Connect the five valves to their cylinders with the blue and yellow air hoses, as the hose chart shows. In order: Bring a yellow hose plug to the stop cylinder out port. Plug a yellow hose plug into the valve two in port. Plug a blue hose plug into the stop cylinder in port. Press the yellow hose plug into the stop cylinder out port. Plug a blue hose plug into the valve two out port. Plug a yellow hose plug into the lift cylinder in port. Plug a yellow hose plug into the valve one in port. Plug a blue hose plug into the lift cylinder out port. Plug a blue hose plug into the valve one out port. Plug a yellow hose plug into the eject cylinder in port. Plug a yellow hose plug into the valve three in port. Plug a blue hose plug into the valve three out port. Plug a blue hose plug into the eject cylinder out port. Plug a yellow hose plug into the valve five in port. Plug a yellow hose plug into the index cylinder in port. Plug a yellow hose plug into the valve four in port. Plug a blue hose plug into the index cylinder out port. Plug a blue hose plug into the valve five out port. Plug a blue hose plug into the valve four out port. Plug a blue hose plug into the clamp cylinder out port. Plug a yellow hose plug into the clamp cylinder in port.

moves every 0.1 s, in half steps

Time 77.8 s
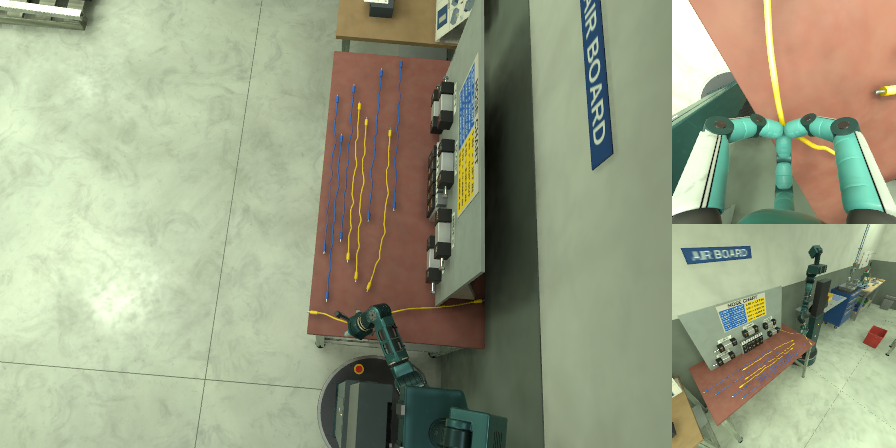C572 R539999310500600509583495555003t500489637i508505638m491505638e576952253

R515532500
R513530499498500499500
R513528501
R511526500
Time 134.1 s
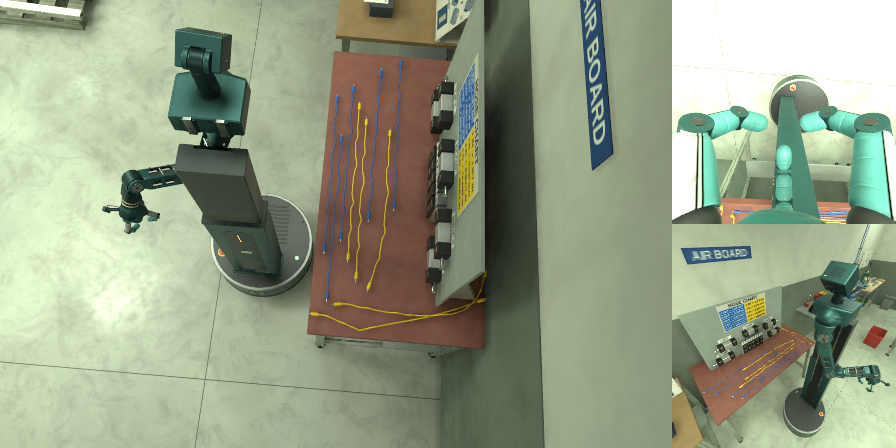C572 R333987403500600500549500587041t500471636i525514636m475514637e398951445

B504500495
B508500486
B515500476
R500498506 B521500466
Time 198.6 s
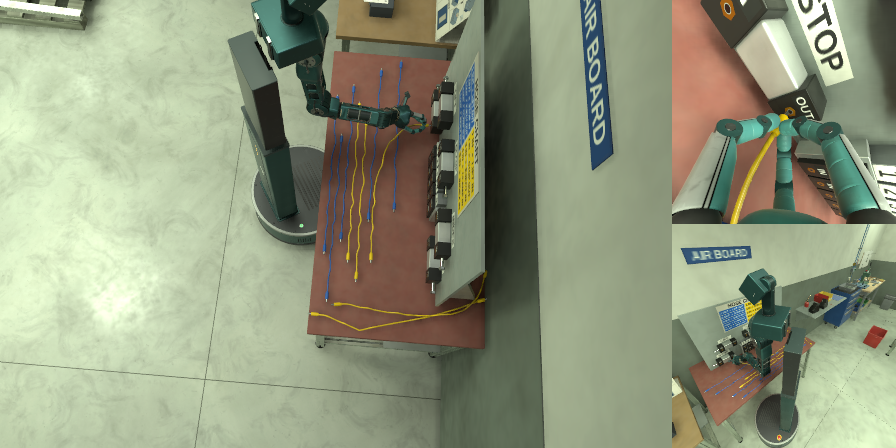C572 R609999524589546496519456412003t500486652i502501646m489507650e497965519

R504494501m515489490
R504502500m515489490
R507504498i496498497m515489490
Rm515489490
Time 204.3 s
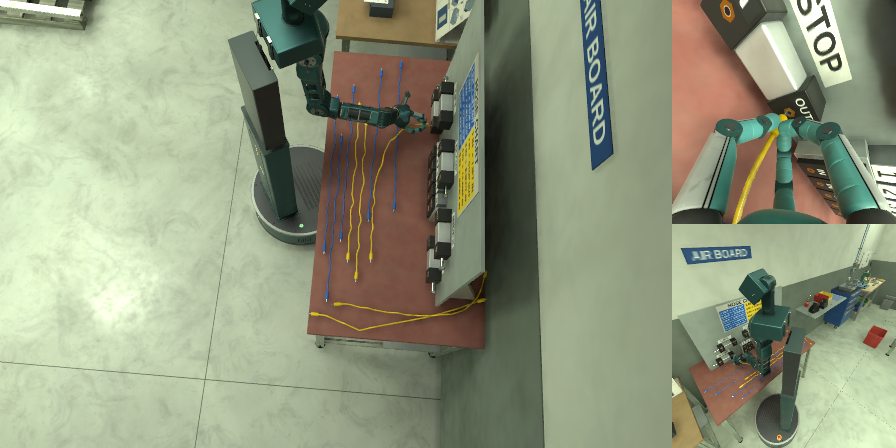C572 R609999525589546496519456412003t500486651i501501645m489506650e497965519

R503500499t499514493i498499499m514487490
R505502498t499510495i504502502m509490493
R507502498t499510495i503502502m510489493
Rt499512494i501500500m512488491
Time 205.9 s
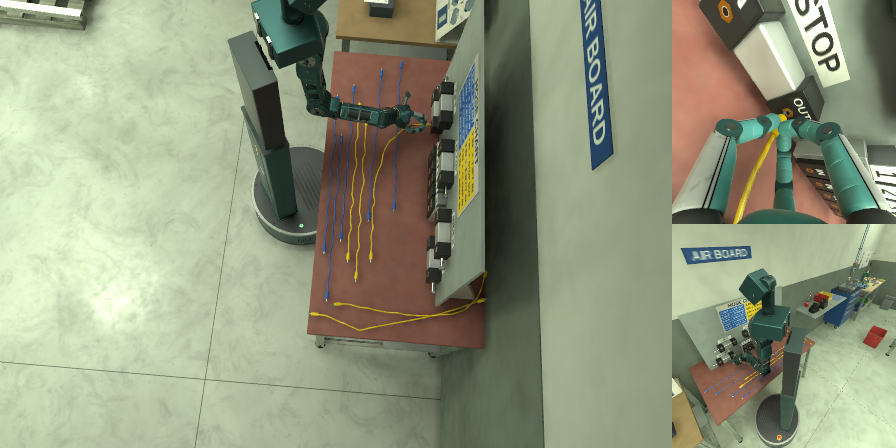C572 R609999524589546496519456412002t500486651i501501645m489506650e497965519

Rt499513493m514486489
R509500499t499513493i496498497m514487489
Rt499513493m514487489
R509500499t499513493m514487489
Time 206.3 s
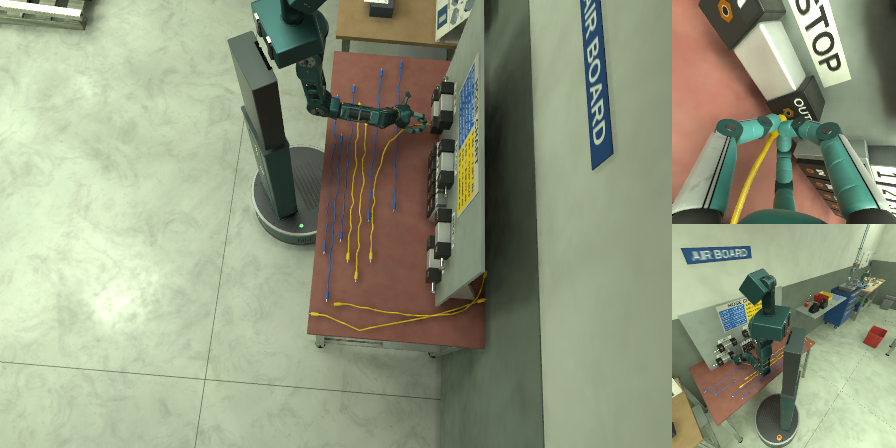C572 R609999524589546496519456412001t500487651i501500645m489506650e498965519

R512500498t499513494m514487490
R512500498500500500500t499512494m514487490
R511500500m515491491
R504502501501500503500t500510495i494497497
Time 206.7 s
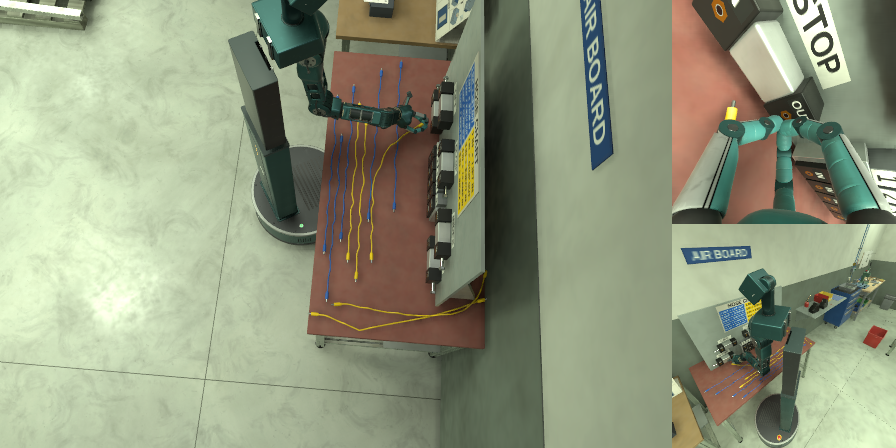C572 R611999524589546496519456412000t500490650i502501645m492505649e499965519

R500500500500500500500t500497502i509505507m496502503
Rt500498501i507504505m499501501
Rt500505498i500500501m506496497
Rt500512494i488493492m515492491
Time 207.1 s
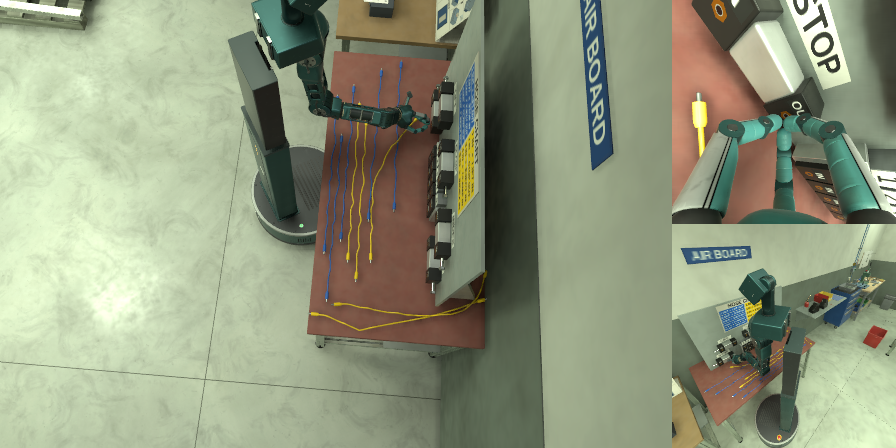C572 R611999524589546496519456412003t500489651i507504650m491505650e499965519

R500500500t500512494i486492491m515492491
Ri488493492
Rt500495503i505503504m495503504
hold
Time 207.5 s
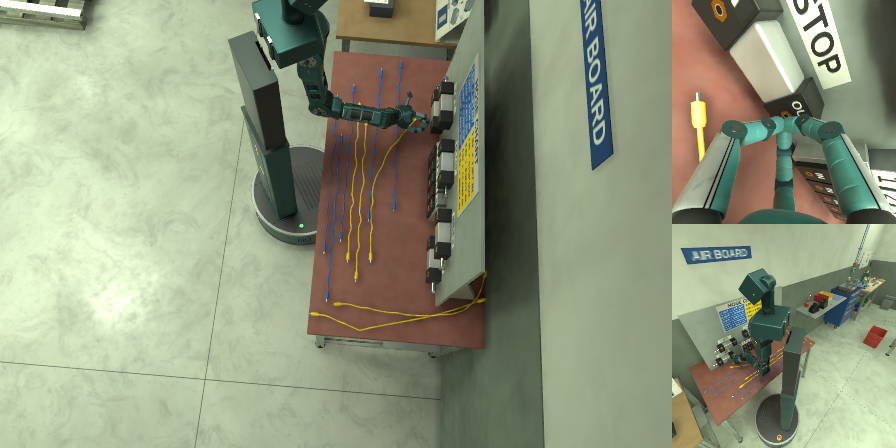C572 R611999524589546496519456412000t500492650i506504650m493504649e499965519

Ri505503503
hold
hold
hold
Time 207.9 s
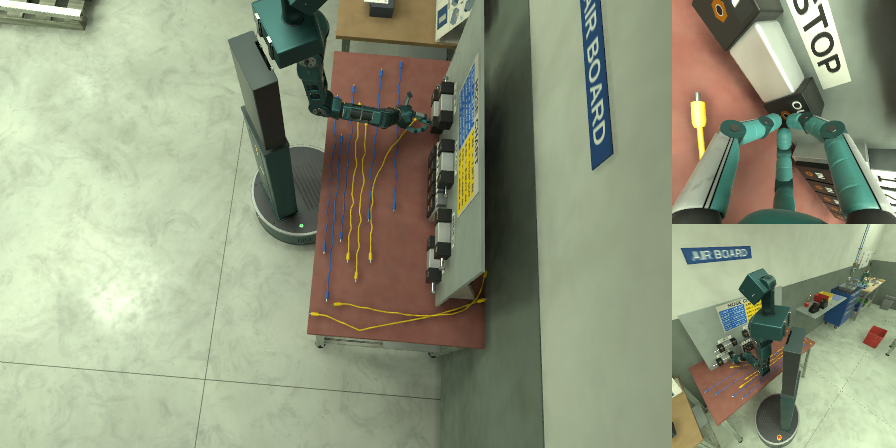C572 R611999524589546496519456412009t500487652i511506653m489506653e499965519

hold
hold
hold
hold
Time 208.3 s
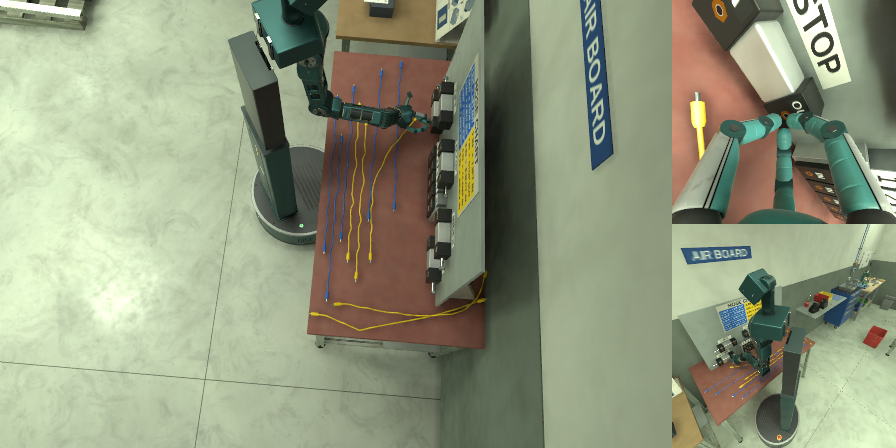C572 R611999524589546496519456412009t500487652i511506653m489506653e499965519

R495500502500496500500t500495500i504502500m496502500
R487500501499492502500t500492500i507504500m493504500
R477502504499486502500
R470504505501480503500i504502500m496502500
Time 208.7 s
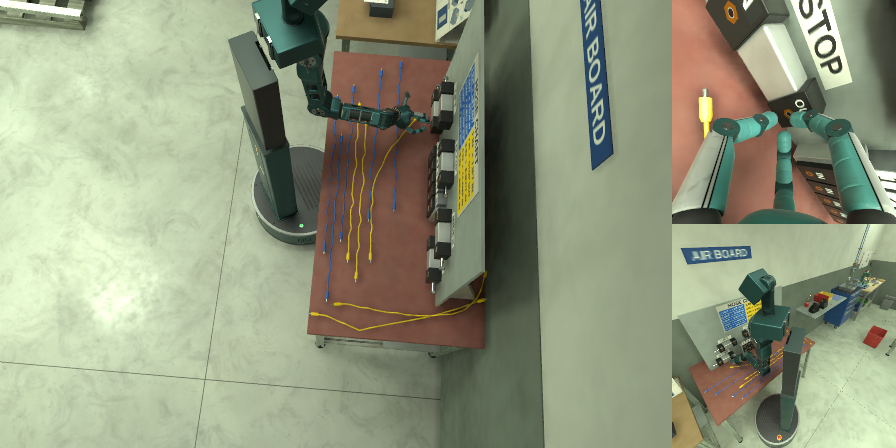C572 R609999524588547499523456413019t500482652i515509652m485509652e498965518

R467506507500476504500
R473506509499472504500
R481510516499470502500
R488512521499468502500
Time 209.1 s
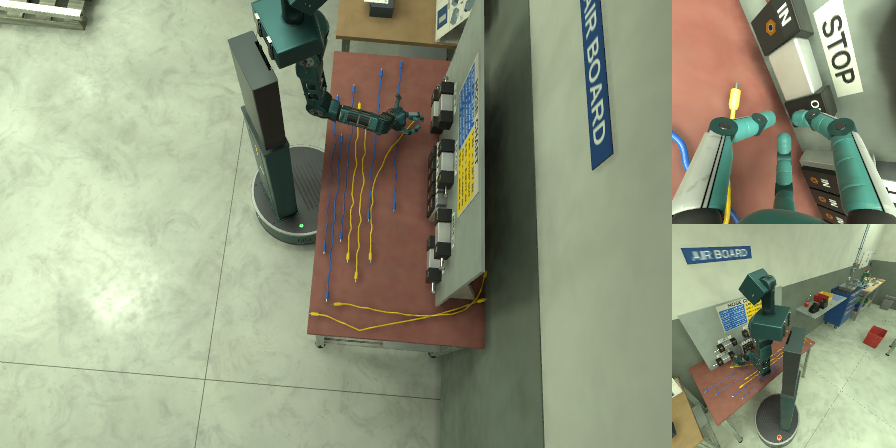C572 R603999527585549518542456420024t500480652i517510652m483510653e498965518

R492516525500468500500
R495516528500470500500
R496518526500470500500
R499518523500468500500
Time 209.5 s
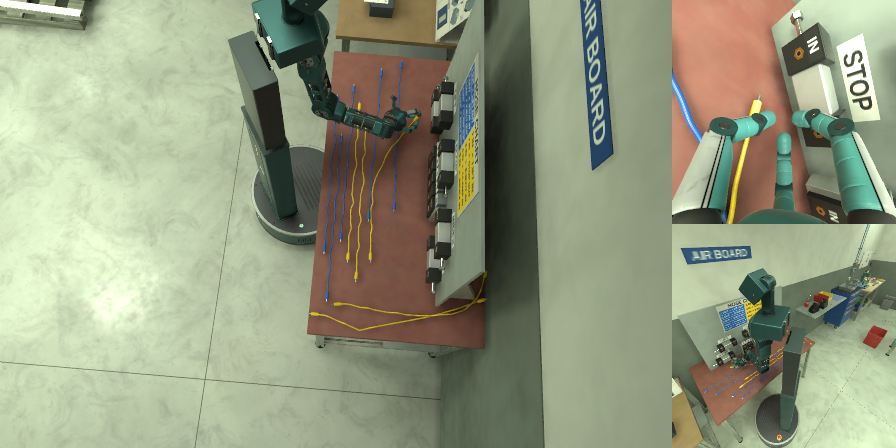C572 R601999533580549534556456430024t500480652i517510652m482510653e504964516

R500516515500468500500
R503516510500470500500
R506516507499470502500
R509516506499470502500
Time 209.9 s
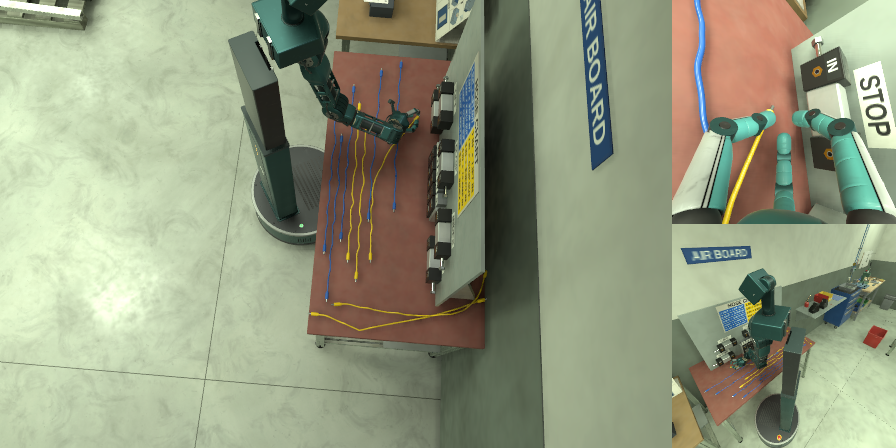C572 R601999536571548552571456444024t500480652i517510652m482510653e515961513

R510514502499472502500
R509514499500476500500
R507510498500482500500
R503506499499490502500
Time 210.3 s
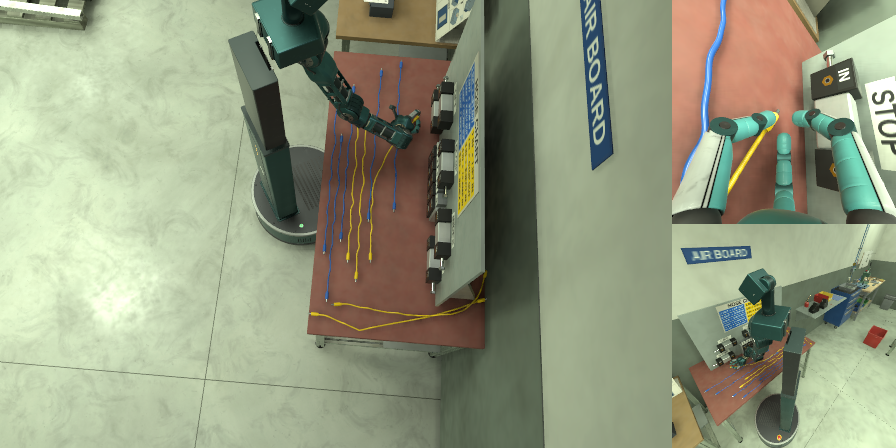C572 R602999537559548565580456460024t500480652i517510652m482510653e528955508

R500502500499496502500
hold
R500500500
hold
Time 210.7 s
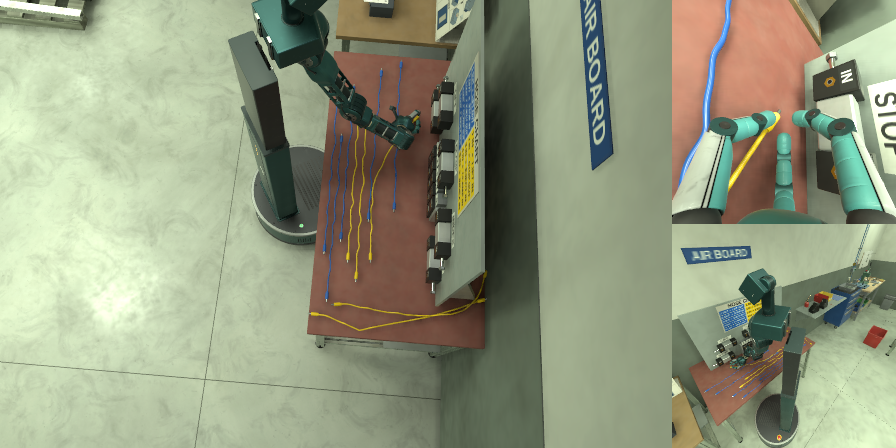C572 R602999537557549566581457461024t500480652i517510652m482510653e530954508

Rt500501500i499499500m501499500
R502502501i499500500m501500500
R501504503
R503508503
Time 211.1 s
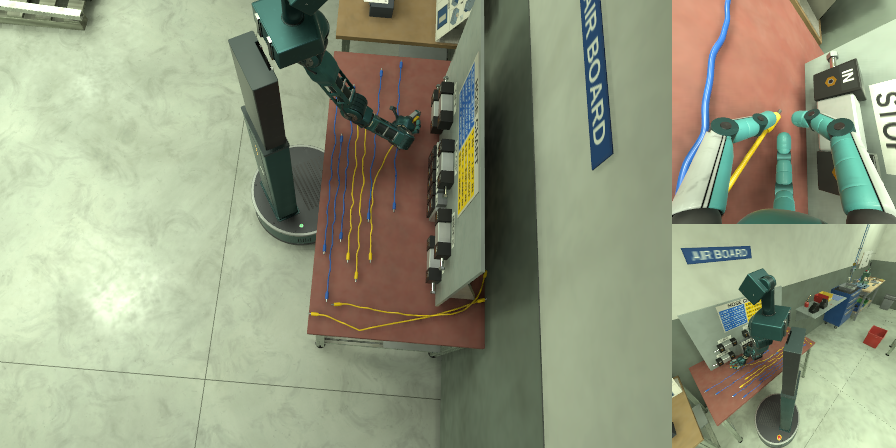C572 R603999537557549566581457461022t500480652i517510652m483510653e530954508

R503512503
R505514504
R503516503
R503512503
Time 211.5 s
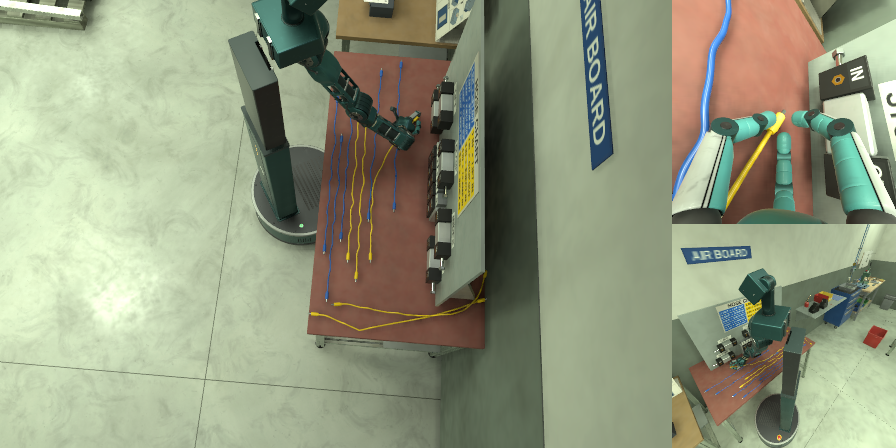C572 R603999538557549566581457461022t500480652i517510652m483510653e535951507

R501508503
hold
hold
hold
R500502500
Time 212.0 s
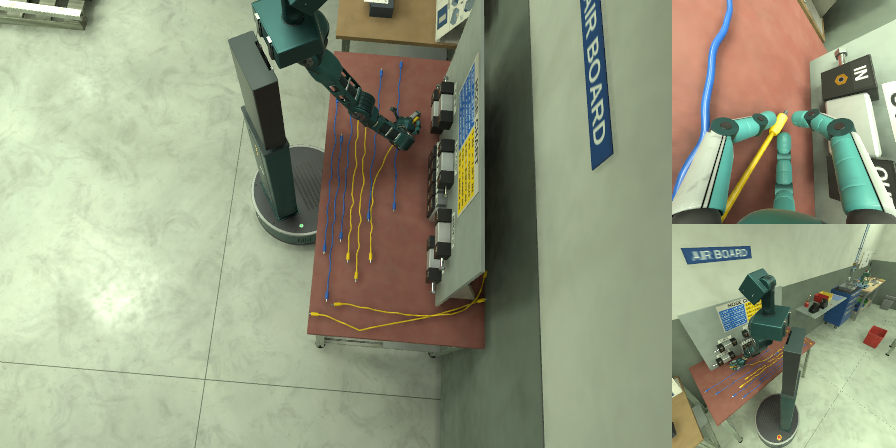C572 R604999538557549566581457461022t500480652i517510652m483510652e537949506

hold
hold
R500502500m499501500
hold
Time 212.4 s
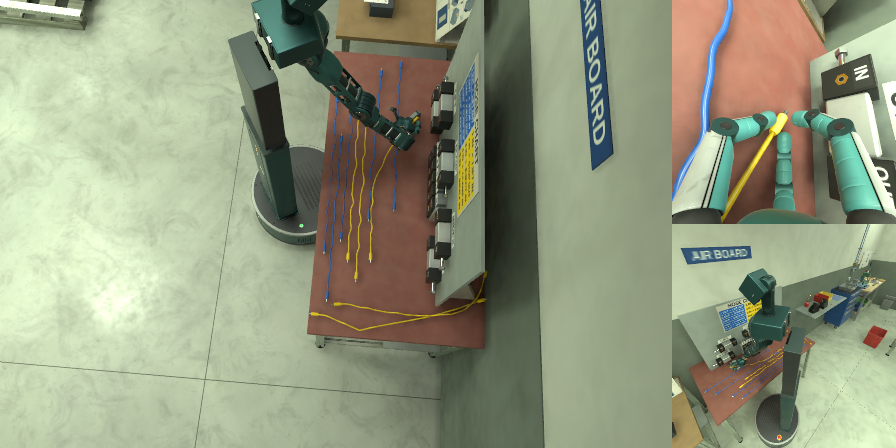C572 R604999538557549566581457461022t500481652i517510652m484509652e538949506

Rt500499500
hold
Rm498501501
hold
Rm499500500
R500504500t500508497i489494495m510495495
Rt500515493i480488488m519489489
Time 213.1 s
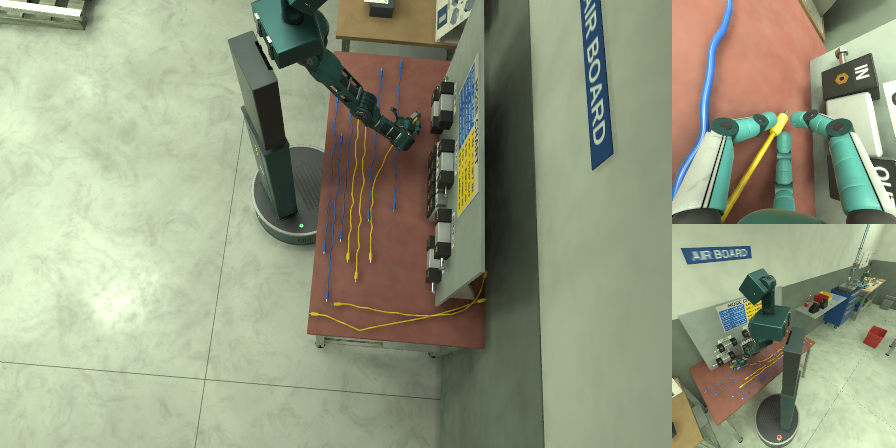C572 R604999538557549566581457461013t500484651i512507650m487507650e539948506

R499504502t500520489i475486483m524486484
Rt500515492i486492490m518490489
Rt500516492m518489488
Rt500516491i491495494m519489487
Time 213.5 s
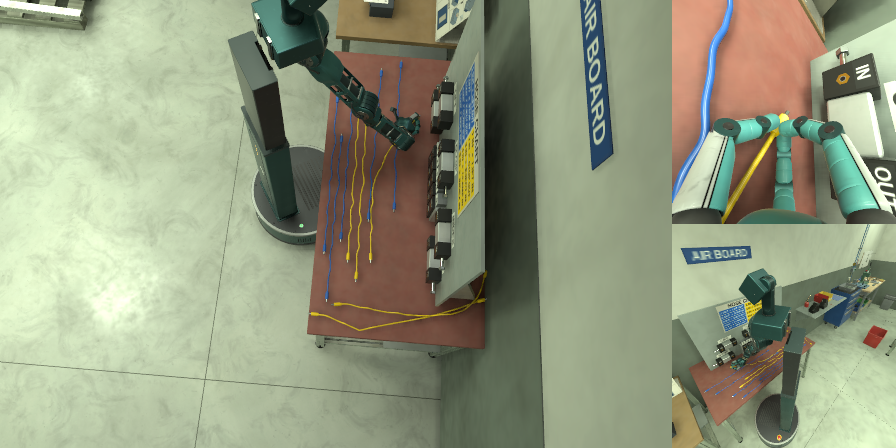C572 R604999538557549566581456461003t500486650i502501644m489506650e541947505

hold
hold
hold
R500498500
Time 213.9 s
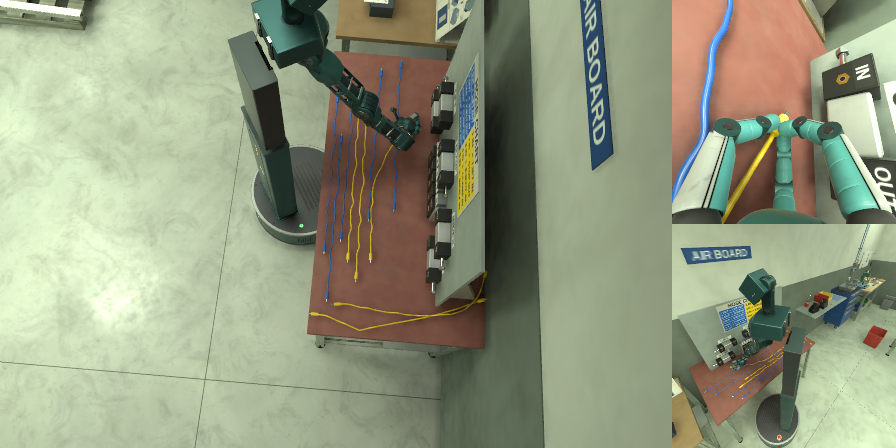C572 R604999538557549566581457461002t500486650i501501644m489506650e541947505

R500494500
R500490500t500512494i495497497m517490489
R500488500t500512493i493496495m518490487
R500490500t500507497i499499500m512493493
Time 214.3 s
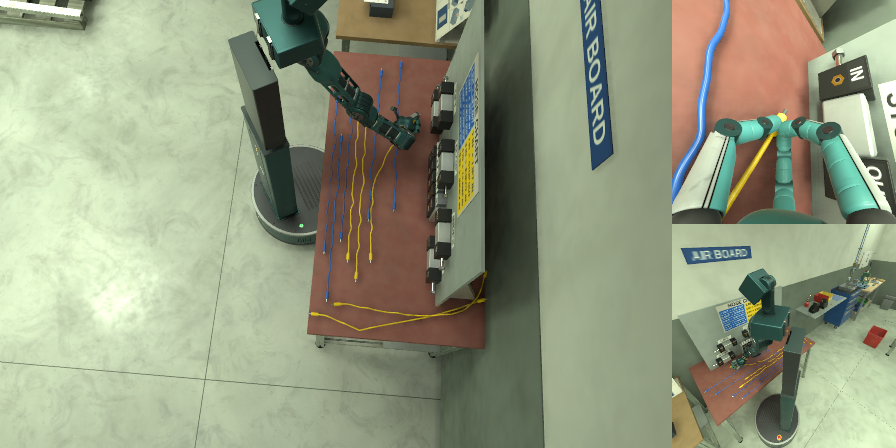C572 R604999538557549566582457461000t500488649i501500644m490506649e536951507

Rt500502499i504503503m506497497
hold
hold
Rt500505498i499499500m508495496
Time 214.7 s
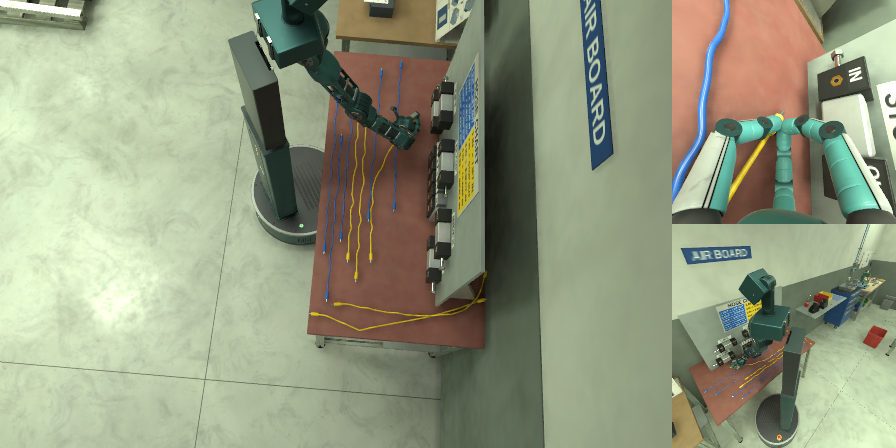C572 R604999538557549566581457461001t500488649i504502646m491505649e535951507

Rt500498503i507504506m498501503
Rt500492504i512507506m491505504
R497498497
R491498490
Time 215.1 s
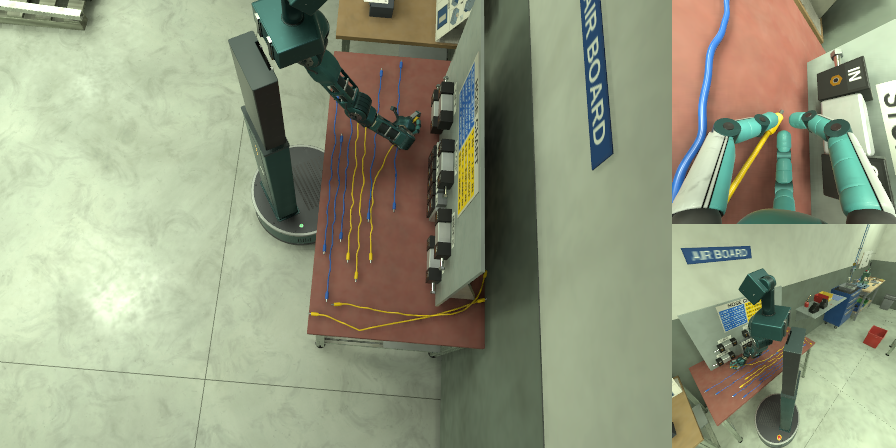C572 R603999538557549566581457461019t500482652i515509652m485509652e534951507

R488498487
R487498489t500499500
R492498493
hold
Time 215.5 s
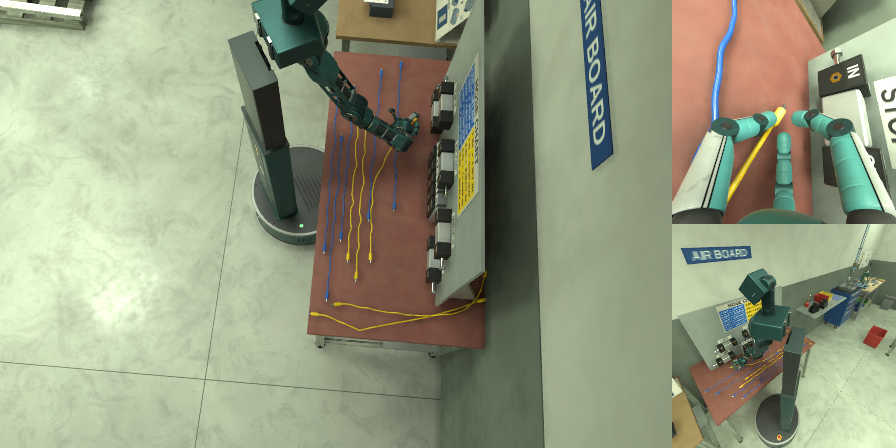C572 R601999536557549566581457461022t500481652i517510653m483510653e531953507

hold
hold
R501502498t500505500i496498500m504497500
R499504497497500501500t500503499i495497498m505497498
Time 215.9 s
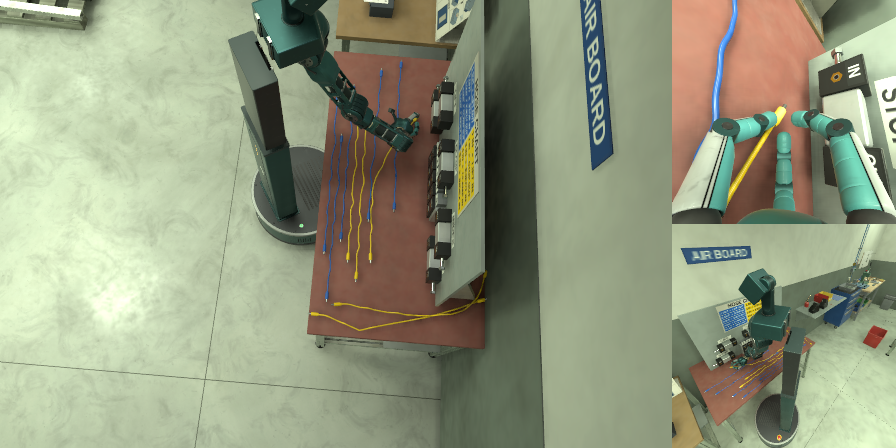C572 R601999536557549566581457461021t500482652i516509653m484509653e531953507

R496506499497498503500t500502500i498499500m502499500
R494508500496498505500t500502499i497498498m503498498
R494508498494498504500t500507497i492495496m508495496
R494510498494498504500t500501500i499499500m501499500
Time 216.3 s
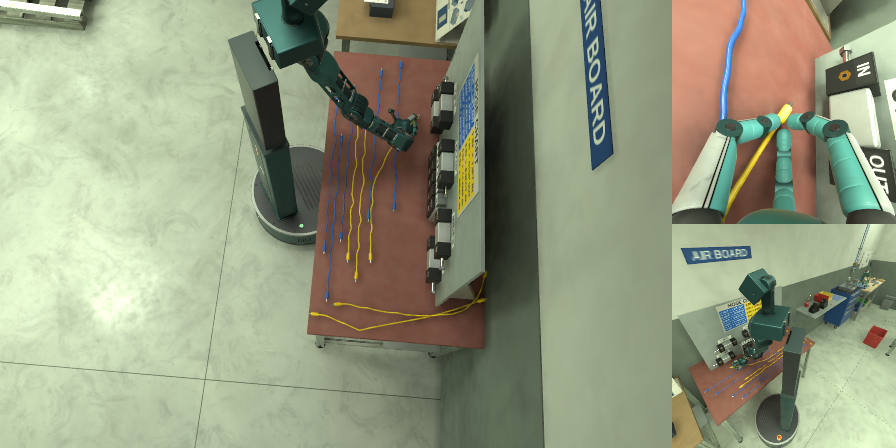C572 R600999535555553565583458464006t500488650i509505650m491505650e531953507

R496506499496498505500t500503499i495497498m505497498
R498502499t500497502i504502503m496502503
Rt500501500i498499500m502499500
Rt500498501i504502502m496502502
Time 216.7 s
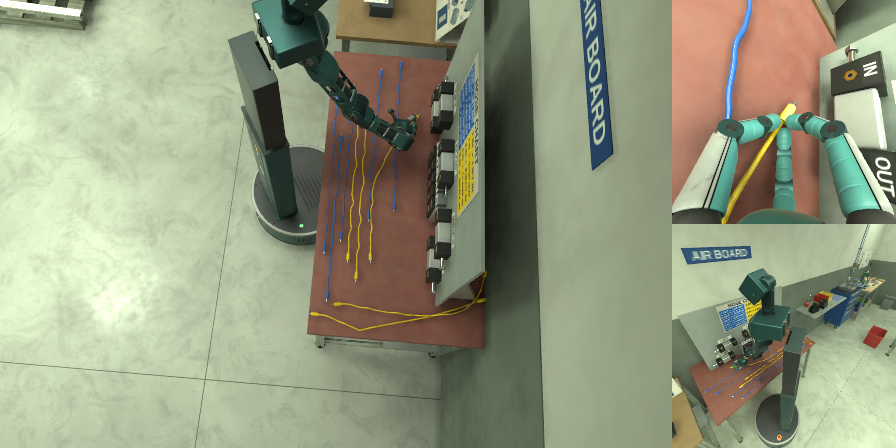C572 R600999535553555564584459465007t500487652i510506651m490506651e532953507

Rt500499501m498501501
hold
hold
hold
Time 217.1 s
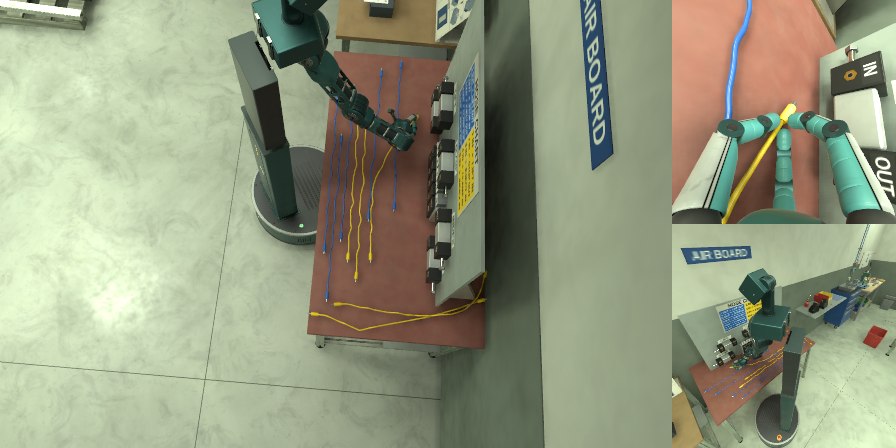C572 R600999535554555564584459465012t500486653i512507652m488507652e532953507

R500502500
hold
R500502500
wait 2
R502502501t500499500
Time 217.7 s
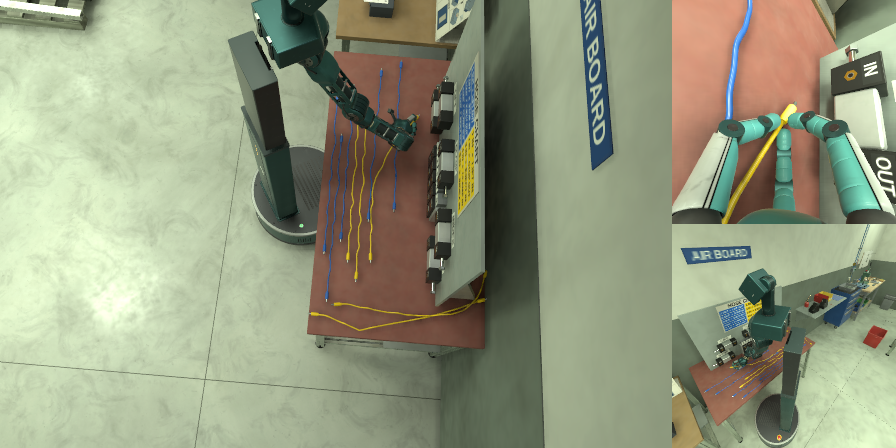C572 R600999535554554565584459465011t500486652i512507652m488507652e532953507

R504502501m499501500
R507502505
Rt500498501
hold
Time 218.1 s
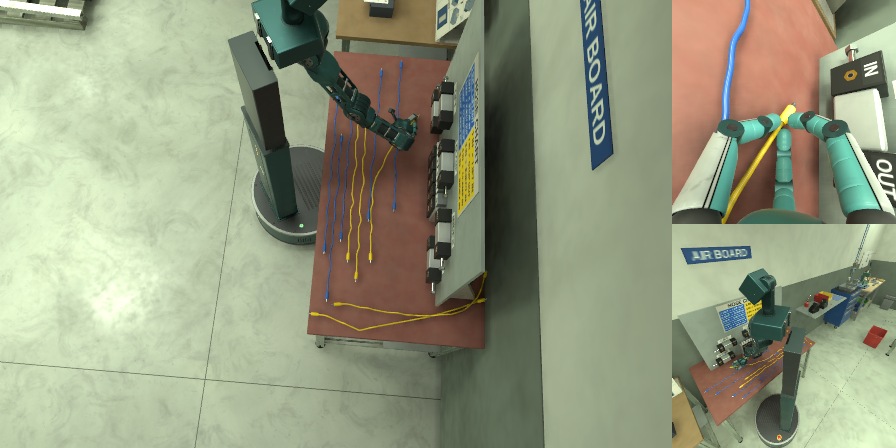C572 R600999535554555564584459465011t500487652i512507652m488507652e533952507

Rm498501501
hold
Rt500501501i498499500m501499501
Rt500504501i496498501m503498501
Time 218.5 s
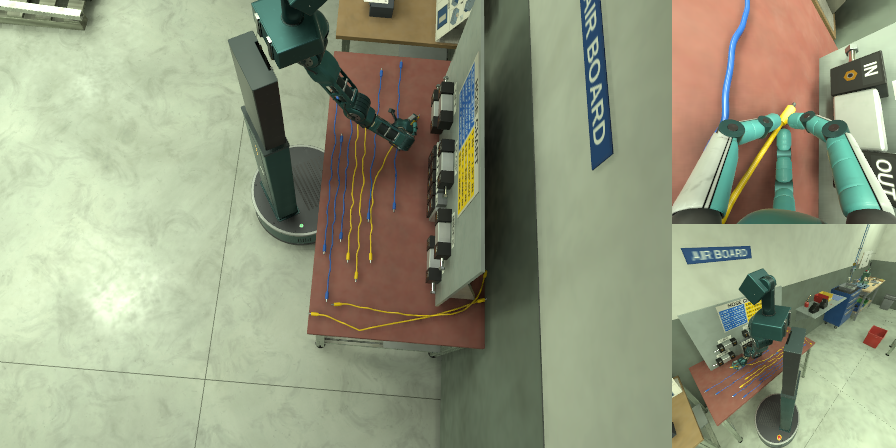C572 R600999535554555564584459465010t500487652i512507652m489507652e533952507

R499504502i496498500
Rt500505500i495497500m505497500
R499506502t500502499i495497499m505497499
Ri495497500m506496499
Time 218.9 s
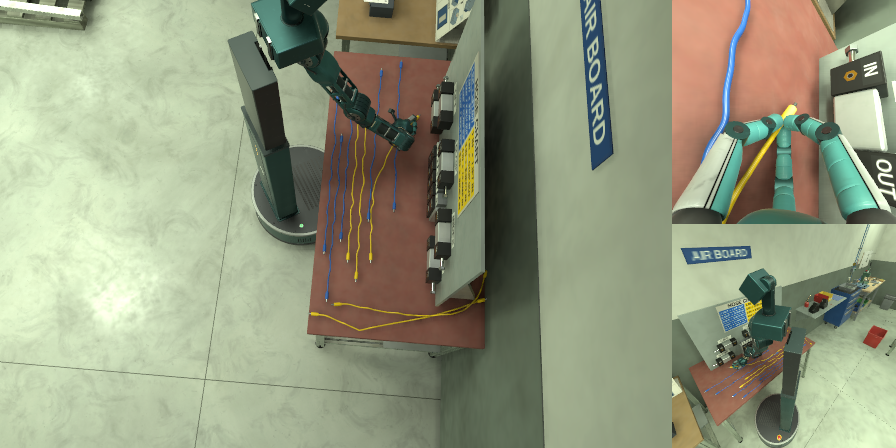C572 R600999535554554565584458465003t500489653i507504653m491505654e534952507

Rt500501499i495497500m502499499
Ri495497500
Rt500504498i496498497m506497497
Rt500508496i491495494m511494494
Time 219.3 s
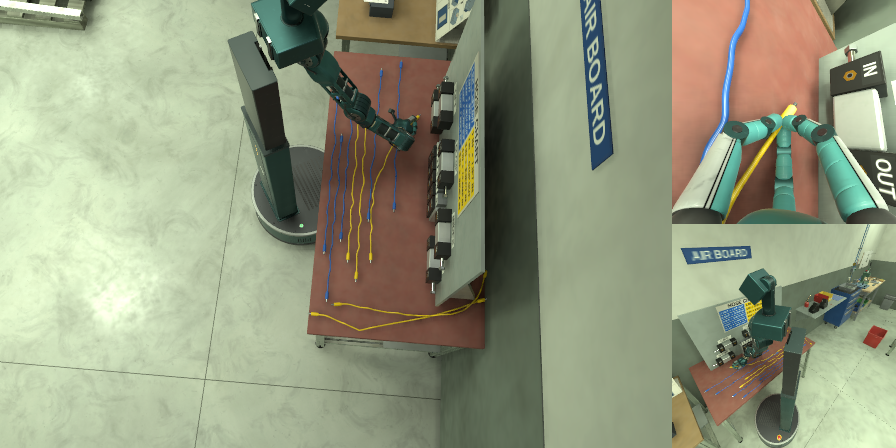C572 R600999535554554565584458465002t500489653i506503654m491505654e534952507

R499506502
hold
hold
R499500502
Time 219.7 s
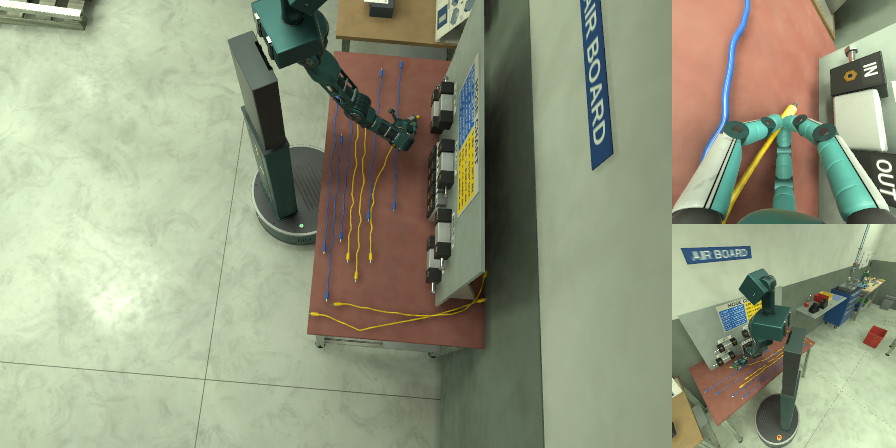C572 R601999535554554565584458465002t500489653i506503653m491505654e534952507

R499496502497500501500
R499492502
R500488500
R500490500
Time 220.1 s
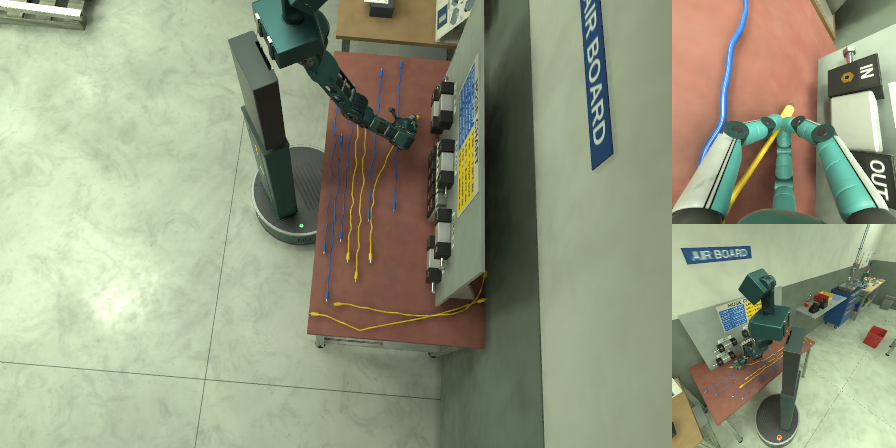C572 R600999536554555564584458466000t500489653i503502652m491505653e531954508

Rt500507497i495497497m510494495
hold
hold
hold
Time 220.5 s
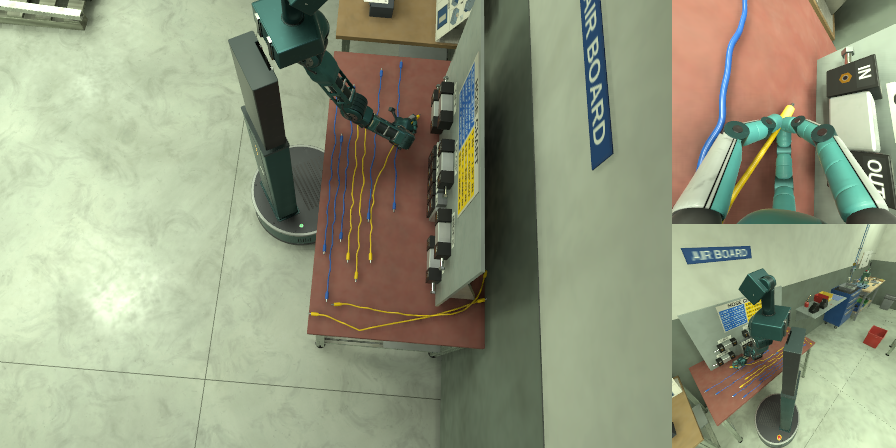C572 R601999536553555564584458466000t500489653i503502652m491505654e531954508

hold
R498498499500502500500
R496494499502506501500
R493490497503512499500
R490486494503516497500
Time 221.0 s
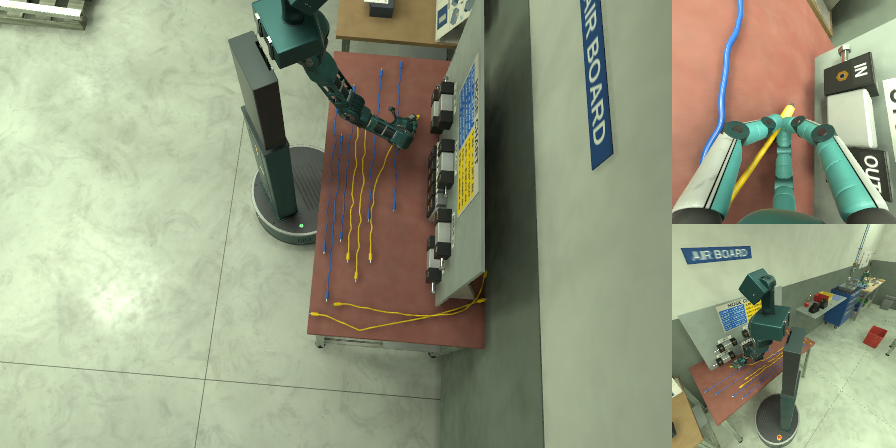C572 R600999535555555563583459463000t500489653i503502652m491505654e527956509

R486484492501520496500
R486482492501524496500
R487482495503526497500i494496496
R490482494503526497500i495497497
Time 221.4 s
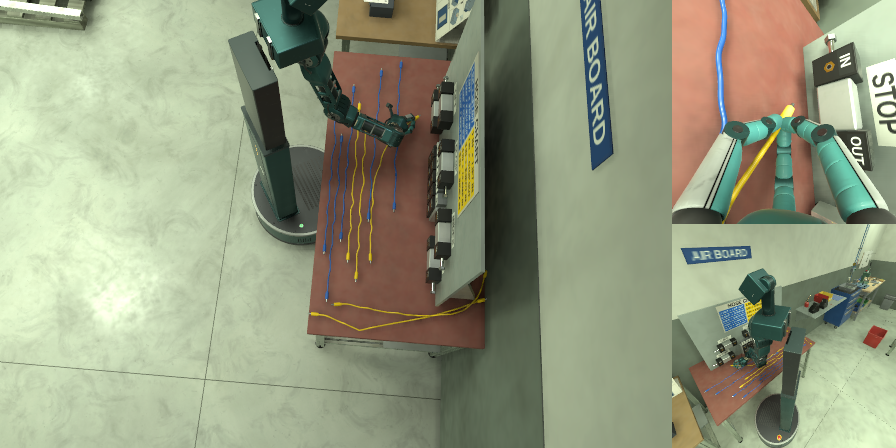C572 R598999533565553554575458450000t500489653i503502652m491505654e513962512

R492482493503524499500
R495484491501524498500
R497486492501524498500
R497486492501524498500
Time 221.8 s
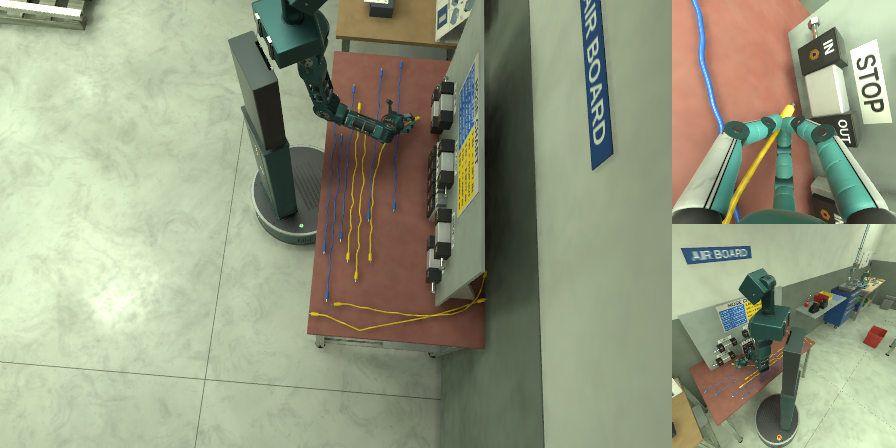C572 R597999531576552540563458435000t500489653i503502652m491505654e503964515

R499486491501524498500
R499488491501526498500
R499490491501526498500
R499490491501526498500
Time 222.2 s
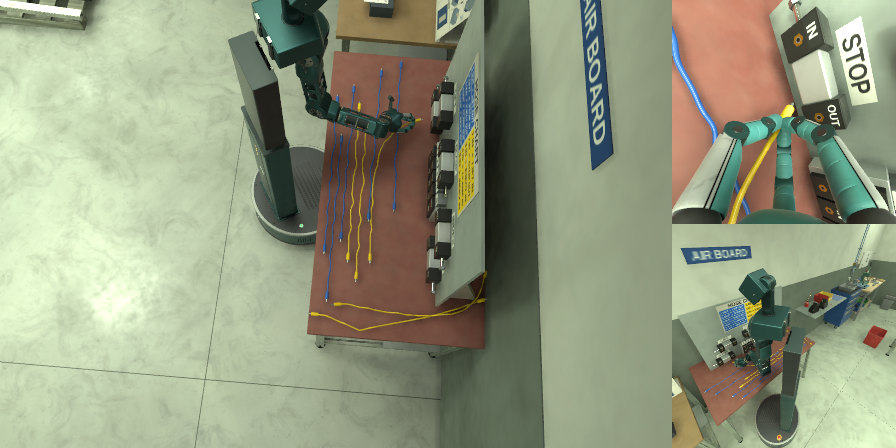C572 R597999529582551528552457426000t500489653i503502652m491505654e496965518

R501488492501524498500
R504490491501524498500
R506490491501526498500
R506492491501526498500
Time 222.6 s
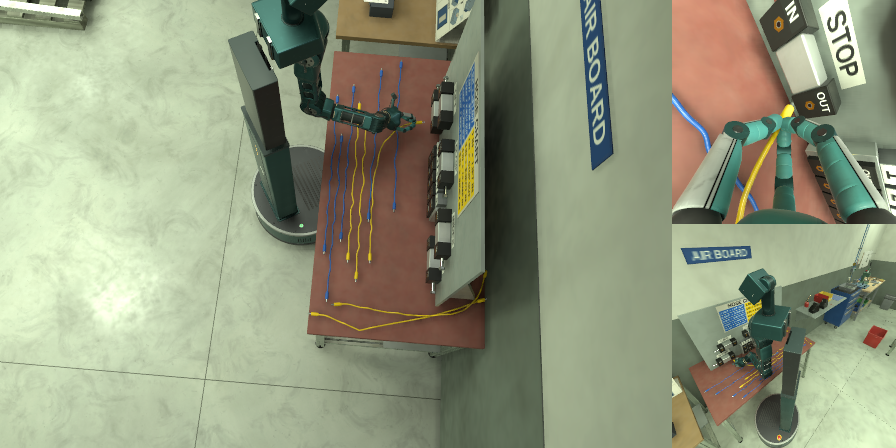C572 R597999526586550511535457417000t500489653i503502652m491505654e491965519

R506492491499522497500
R505494493499518497500
R504496495501514498500
R503498497501510498500
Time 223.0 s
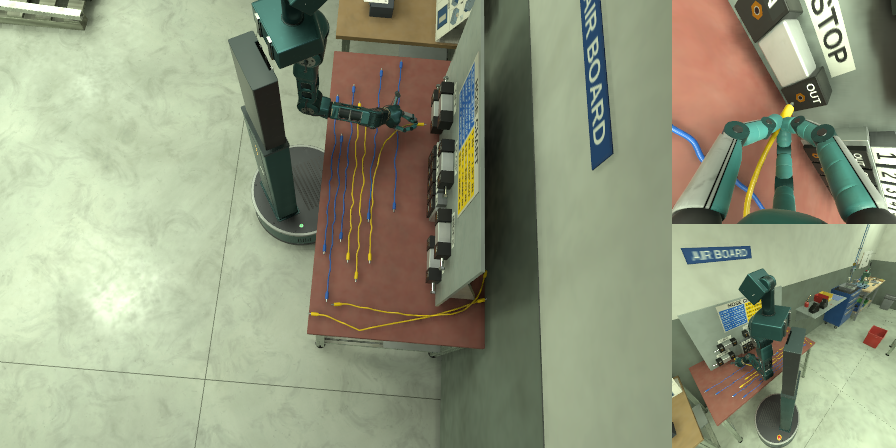C572 R599999525587549498522457413000t500490653i503502652m491505654e488965520

R503500499
hold
hold
R507498498
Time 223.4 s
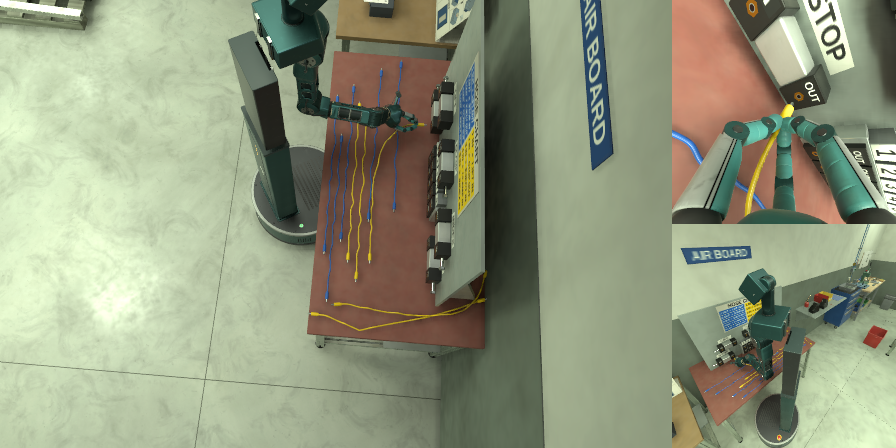C572 R599999524588548497520457412000t500490653i503502652m491505654e488965520

R513498499
R518498498
R518498498
R512498498
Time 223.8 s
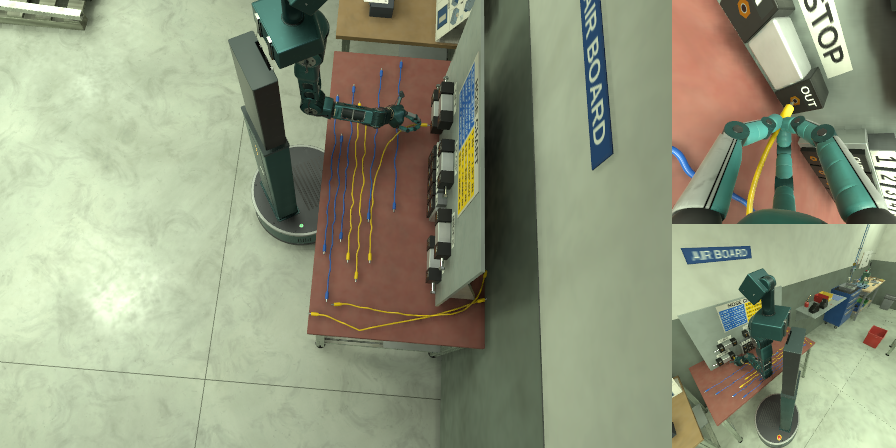C572 R603999524588548497520457412000t500490653i503502652m491505654e491965519

R504498500
hold
hold
hold
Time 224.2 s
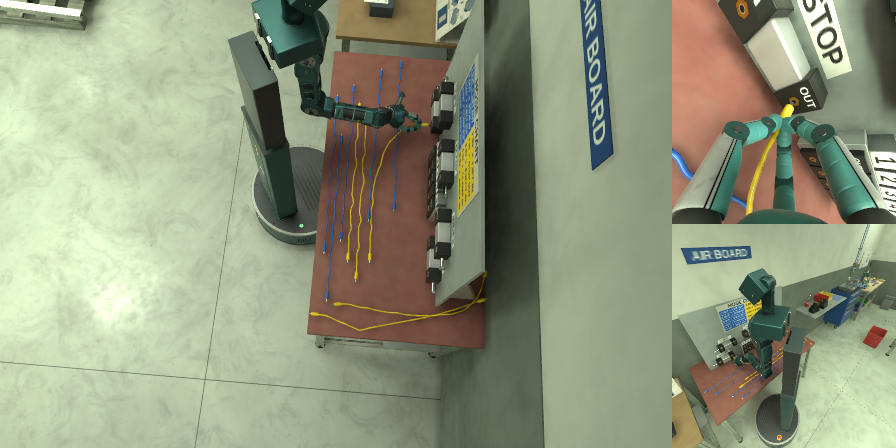C572 R603999524588548497520457412000t500490653i503502652m491505654e491965519

R504500500
R507500498
hold
hold
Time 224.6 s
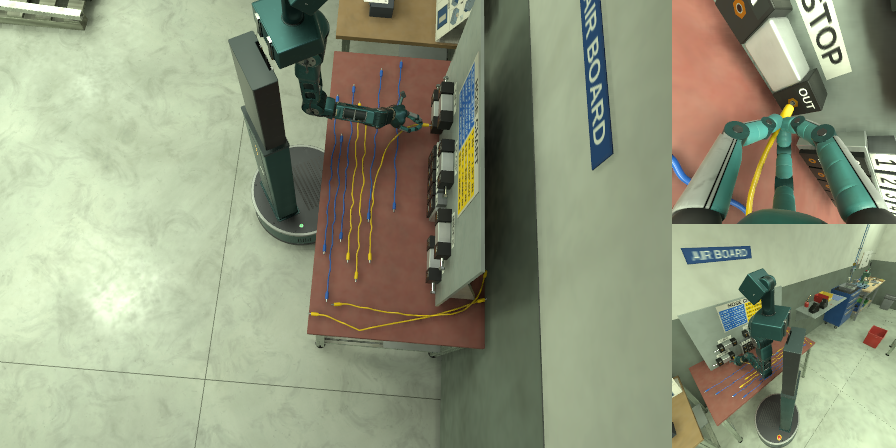C572 R604999524588548497520457412000t500490653i503502652m491505654e492965519

R500500500
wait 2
R502500501
R504500500
R504500500
